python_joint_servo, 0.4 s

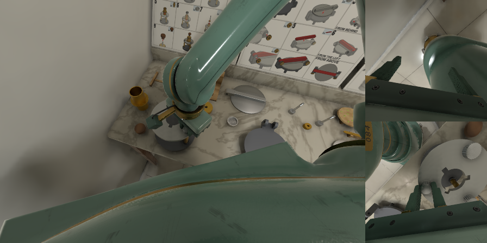R joints 122 16 -122 136 109 -66 13, 283 -71 962, 0 0 -100, 88 47 0, 24. L joints -14 14 -27 63 15 -45 39, 118 235 468, 0 0 -100, 0 -100 0, 110. Torso joints 336. Base. Head -15 64. Camera 127 -16 1351, 42 -11 -90, -26 -97 0
right.servo_j([2.131, 0.273, -2.132, 2.366, 1.896, -1.147, 0.219])
right.gripper.move(0.024)
left.servo_j([-0.242, 0.246, -0.475, 1.103, 0.268, -0.780, 0.681])
left.gripper.move(0.110)
torso.move(0.336)
base.move(0.000, 0.000, 0.000)
head.move(-0.261, 1.116)

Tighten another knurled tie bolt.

right.servo_j([2.147, 0.262, -2.147, 2.364, 1.896, -1.122, 0.360])
right.gripper.move(0.016)
head.move(-0.261, 1.114)
